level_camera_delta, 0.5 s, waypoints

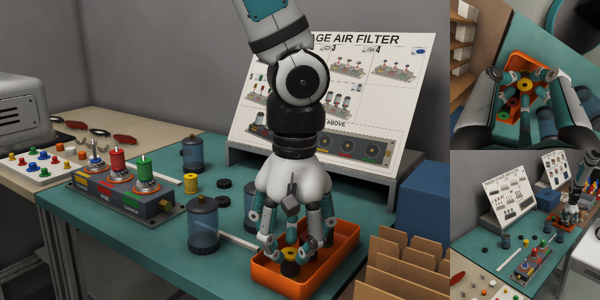R 89 335 508, 0 100 0, -42 0 91, 38, tips 0 -27 146, 26 -8 147, 16 22 147, -16 22 146, -25 -8 147. Base. Camera 391, -1 33 94, 100 3 0

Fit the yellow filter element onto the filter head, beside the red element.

R488447523500500500520t500490500i509496500m506508500r494508500l491497500 B500500500
